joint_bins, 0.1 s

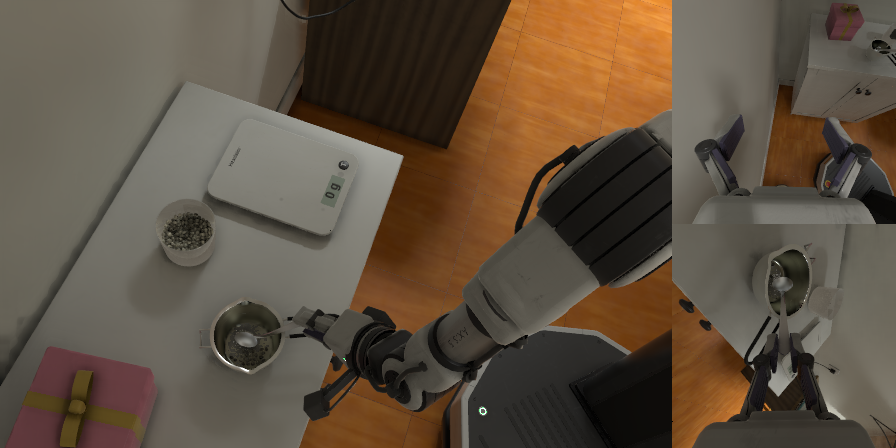R joints 109 -12 97 -87 -40 -114, 585 -311 108, 26 -66 -71, 37 -61 70, 15. L joints 138 38 112 86 -22 28, 604 315 284, 59 -52 -62, -63 -77 4, 96. Torso joints 760. Camera 764 -58 963, -29 -39 -88, -90 43 10

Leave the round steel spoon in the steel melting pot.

129 130 122 148 132 129 1 128 128 128 128 128 128 255 128
